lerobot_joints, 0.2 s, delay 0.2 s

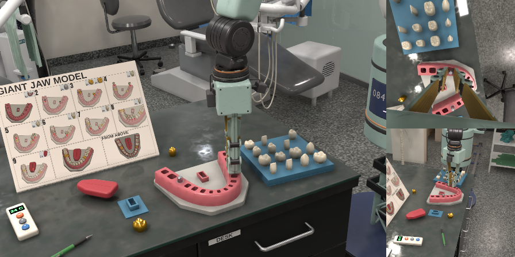R joints -8 47 111 0 22 -150, 749 95 74, 0 0 -100, 38 93 0, 21. Torso joints 155. Base. Camera 1235 996 689, -35 -83 -45, -91 42 -6
{"j1.pos": -7.6, "j2.pos": 47.1, "j3.pos": 110.7, "j4.pos": -0.4, "j5.pos": 22.3, "j6.pos": -150.0, "grip.pos": 12, "t1.pos": 155.0, "forward.pos": 0.0, "left.pos": 0.0, "turn_left.pos": 0.0}

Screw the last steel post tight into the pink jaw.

{"j1.pos": -7.6, "j2.pos": 47.1, "j3.pos": 110.7, "j4.pos": -0.3, "j5.pos": 22.2, "j6.pos": -149.6, "grip.pos": 5, "t1.pos": 155.0, "forward.pos": 0.1, "left.pos": 0.0, "turn_left.pos": 0.0}
